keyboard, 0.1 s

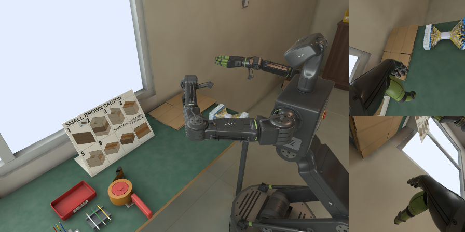R 284 673 1549, -54 -3 84, -84 -1 -54, 96, tips 15 -12 123, 21 106 124, 4 106 125, -13 107 122, -28 104 102. L 53 781 1118, 0 97 -25, 3 -25 -97, 58, tips 15 -10 124, 21 -83 126, 4 -83 125, -13 -83 122, -27 -85 109. Base. Camera 942, -4 58 81, 100 6 0

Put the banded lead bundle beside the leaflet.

R> f17 s2 k9
